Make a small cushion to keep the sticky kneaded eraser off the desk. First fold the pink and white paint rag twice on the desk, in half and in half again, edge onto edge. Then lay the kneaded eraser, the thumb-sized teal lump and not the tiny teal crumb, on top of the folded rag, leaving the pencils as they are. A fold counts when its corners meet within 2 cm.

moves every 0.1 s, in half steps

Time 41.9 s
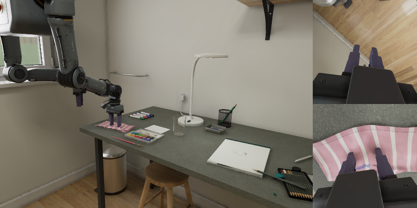C513 R440609571500600500591500458044e409525493 L372589614500600500499500400024e314528546

hold
hold
R499506497498500499490
R499506497498500499490
R499506497500500500490
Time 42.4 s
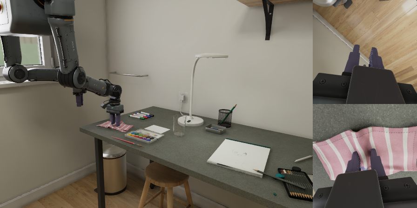C513 R440609572500600500591500458018e409525493 L372589614500600500499500400024e314528546

R499506497500500500490
R499506497500500500492
R499504497499500502492
R499504496499500502495
R499506497498502499495
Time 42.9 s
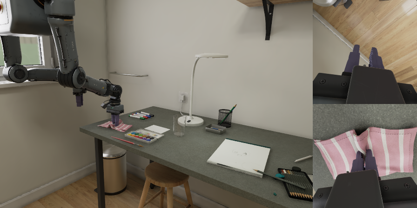C513 R440609572500600500591500458008e409525493 L372589614500600500499500400024e314528546

hold
R499506496500500500500
hold
hold
R491478501
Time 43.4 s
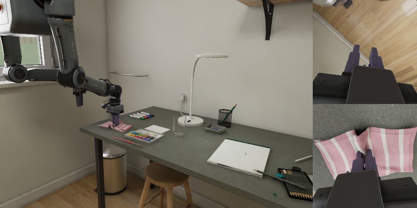C513 R440608571500600500590500457007e409525493 L372589614500600500499500400024e314528546

R479454508
R463440517
R450436523
R444434528
R447434527
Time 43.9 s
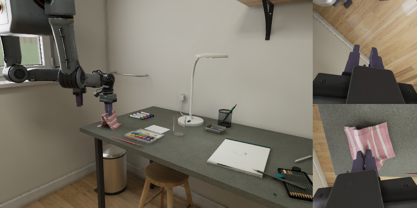C513 R427591577500600500590500457007e410526491 L372589614500600500499500400024e314528546

R447434527
R452440524
R490472505
R535506484
R559522469
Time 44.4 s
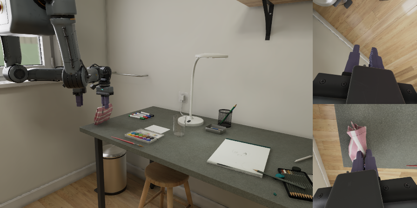C513 R426583578500600500590500457007e414525492 L372589614500600500499500400024e314528546

R563520468
R563518470
R564520471
R565520469
R563520468
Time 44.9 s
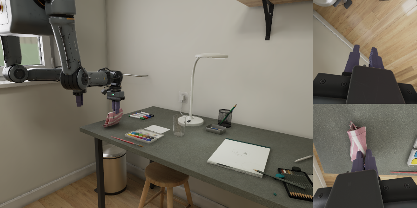C513 R441588570500600500590500457007e414526487 L372589614500600500499500400024e314528546

R563520468
R562524472
R552532475
R545542479
R538548481
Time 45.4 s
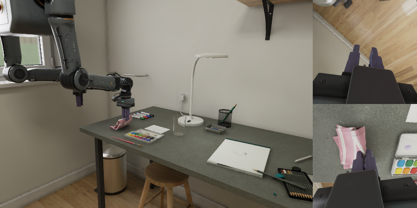C513 R458598562499600499590500457007e414526486 L372589614500600500499500400024e314528546

R535548482
R528540486
R522528490500500500519
R513514494
R508504496
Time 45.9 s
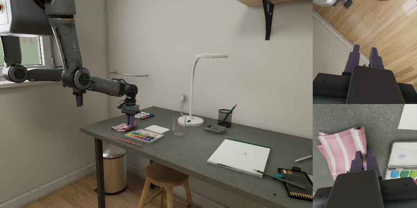C513 R464606560499600500590500457019e415526489 L372589614500600500499500400024e314528546

R506500496
R510500495
R515498494
R520496492
R522494490
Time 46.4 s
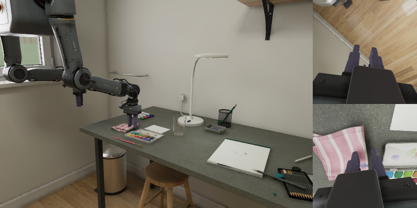C513 R468605558500600500590500457026e416526489 L372589614500600500499500400024e314528546

R521484488500502500528
R506452487501514498500
R486424485500526500534
R454424480500530500500
R433440480498528499500
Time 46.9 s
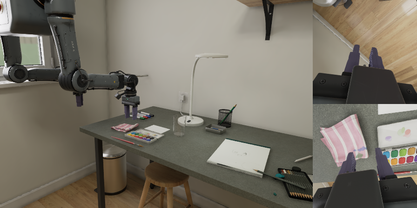C513 R463590554501600500581500441051e415527481 L373589614500600500499500400024e314528546

R448468485497518501500
R480490496
hold
hold
hold
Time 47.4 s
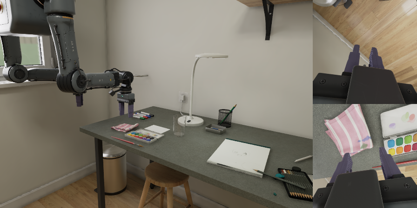C513 R459587553500600499578500437060e415528476 L372589614500600500499500400024e314528546

hold
hold
R494514536502492501475
R486530573502482501460
R483534589500478500460
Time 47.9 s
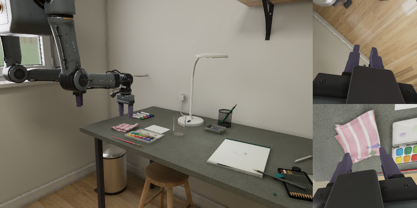C513 R457591560499600500582500442060e415527483 L372589613500600500499500400024e314528546

R486532588501478498460
R487534584503480499460
R486536580502480501460
R491542554502486501471
R496544524
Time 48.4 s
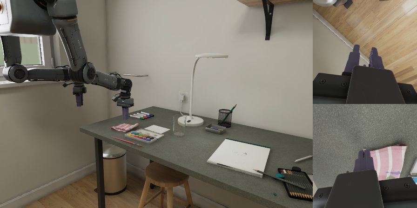C513 R454602582499600500591501458000e417521503 L372589614500600500499500400024e314528546

R499530502
hold
R500500500
hold
hold
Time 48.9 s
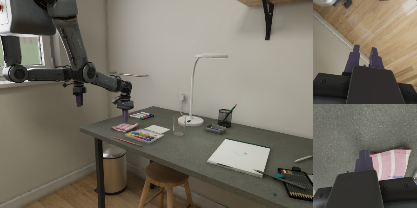C513 R453605582500600501591501458000e417520505 L372589614500600500499500400024e314528546

R501508498
R503518499498500499500
R500520500
R499518502
R500510500
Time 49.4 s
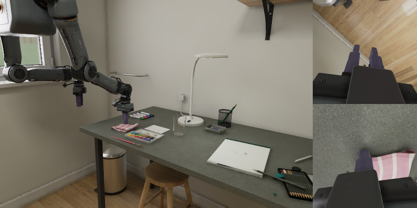C513 R454608582500600500591500458000e418520507 L372589614500600500499500400024e314528546

hold
hold
hold
R498504499501500498500
R496504501
R492504499
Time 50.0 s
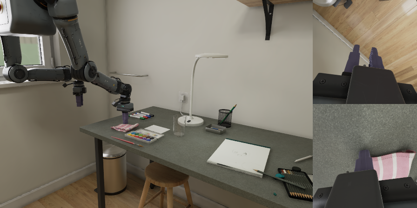C513 R453609582501600500591499458000e418520507 L372589614500600500499500400024e314528546

R489504501
R489504501
R489506501
R491506501
hold
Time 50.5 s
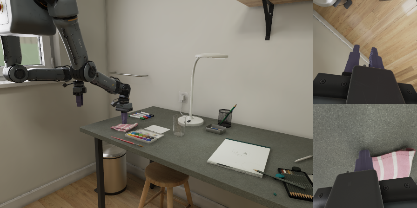C513 R452609583501600500591499458000e417520507 L373589614500600500499500400024e314528546

hold
hold
R496490499
R494480498502496501510
R494484498502484501508
R495492496500472500510
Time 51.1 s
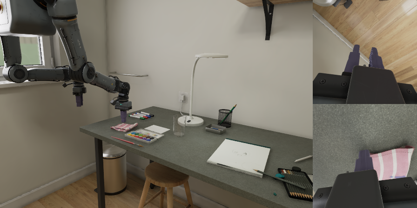C513 R451606582501600501593500463000e416521505 L372589614500600500499500400024e314528546

R492496497500466500500
R490498499500464500515
R490500499500464500500
R492498497500464500512
R493498496499464502500
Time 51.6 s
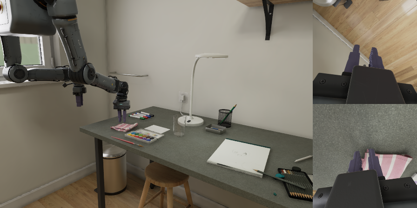C513 R449605582501600501600499496018e418522501 L372589614500600500499500400024e314528546

R491498497499464502500
R490498499500464500500
R492498497500464500500
R493498496500464500500
R492498497500468500500
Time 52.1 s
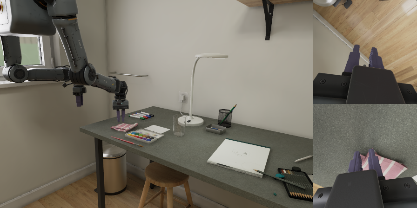C513 R446604581500600500595500530018e419523498 L372589614500600500499500400024e314528546

R494500500500480500500
hold
hold
hold
hold
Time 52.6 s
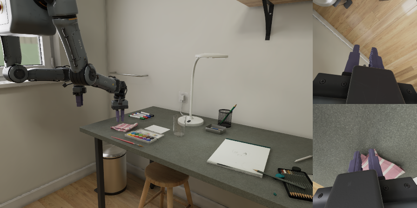C513 R445604581500600500592500539018e420523498 L372589614500600500499500400024e314528546

R502508501
R504518501501500496500
R504522501
R504520499501500496500
R503512499
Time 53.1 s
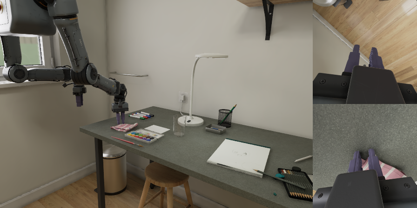C513 R446609581503600501592497539018e421522499 L372589614500600500499500400024e314528546

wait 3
R501506498
R501506498500500500495
R499506497
R496508494500500500491
hold
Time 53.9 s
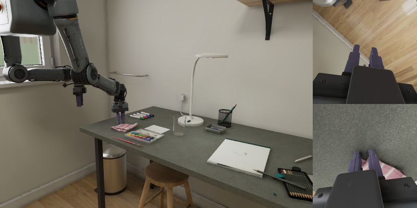C513 R447609581504600502592496539016e421523499 L373589614500600500499500400024e314528546

R494508494499500502491
R492508493499500502497
R492510493
hold
hold
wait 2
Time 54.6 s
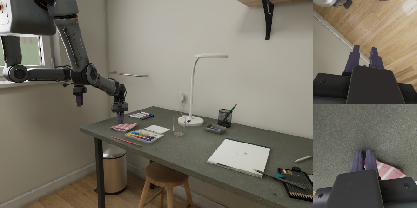C513 R446609581504600502592496539009e421523498 L373589614500600500499500400024e314528546

hold
hold
hold
R497496497
R496490494499500502496
R497484497500500500504
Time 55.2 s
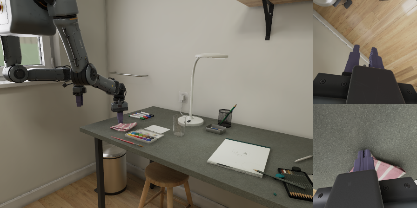C513 R446608581503600501592496539002e420523497 L372589614500600500499500400024e314528546

R498484499
hold
hold
R500500500500500500520
hold
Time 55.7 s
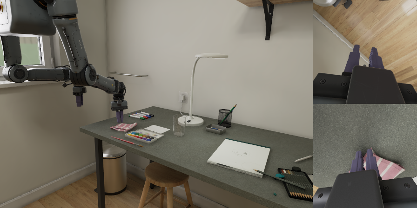C513 R445606580504600501592496539017e420523496 L372589614500600500499500400024e314528546

hold
hold
R500500500500500500510
R500492500500488500500
R500484500499474502509
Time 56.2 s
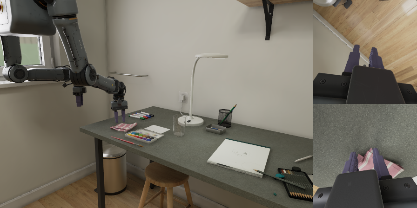C513 R446605581504600502591496542034e420523496 L372589614500600500499500400024e314528546

R499484497497468501500
R498486493497466501510
R496490488499466502500
R492496485499466502509
R489500482500466500500
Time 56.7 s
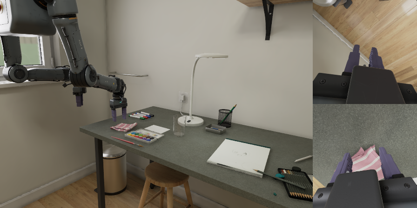C513 R444602578502600501573498569062e421524493 L372589614500600500499500400024e314528546

R489500482500466500500
R490502480499466502500
R491500482497466501500
R491500482497466501500
R489502482499466502503
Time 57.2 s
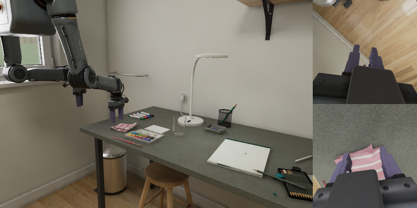C513 R442601573501600501547499588062e422525488 L372589614500600500499500400024e314528546

R490502480499466502500
R490500480499468502500
R494500487499478502500
R497500497500492500503
hold
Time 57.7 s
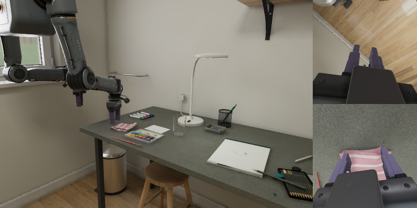C513 R440602569500600500525500597065e422526485 L372589614500600500499500400024e314528546

R500500500
hold
hold
hold
R497518495493490502503
R493534489489482503500
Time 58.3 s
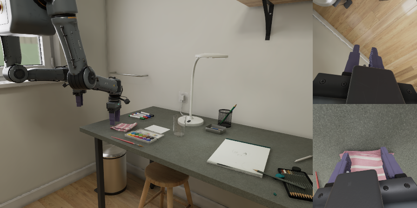C513 R439605568499600497521503598065e422526486 L372589614500600500499500400024e314528546

R494532494493486502500
R499524497
R501514498
hold
R500504500
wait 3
R501504498
R499508496
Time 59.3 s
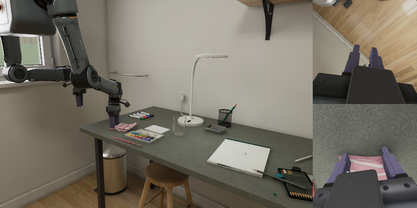C513 R439609568499600496517504599068e424525488 L372589614500600500499500400024e314528546

R499508496500500500504
R498508493500502500500
R497506491500504500508
hold
R497508491497504501510
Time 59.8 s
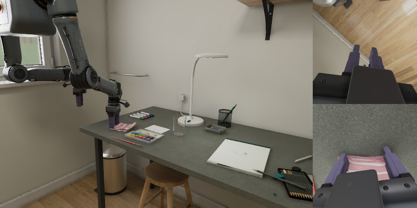C513 R439609567500600497518503598075e424525486 L372589614500600500499500400024e314528546

R496508492
R496508492500504500500
hold
R498510493
R497510495497500501500
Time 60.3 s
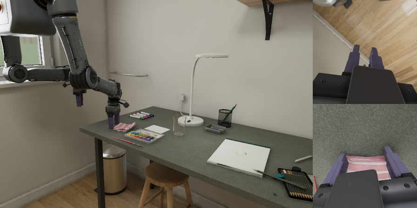C513 R438609567500600497520503598079e424526486 L373589614500600500499500400024e314528546

hold
hold
R496508492499502502504
R496510488
R494508485497502501507
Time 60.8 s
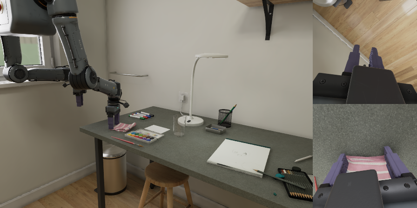C513 R438609567499600497521503598079e424526485 L373589614500600500499500400024e314528546

hold
R495508490497504501504
R495508490
R496510492497502501497
hold
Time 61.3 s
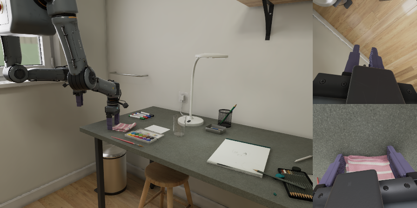C513 R438609565500600498523502597090e423526484 L373589614500600500499500400024e314528546

R497508491497500503490
hold
R496508492496502501509
R496508492496502501500
hold
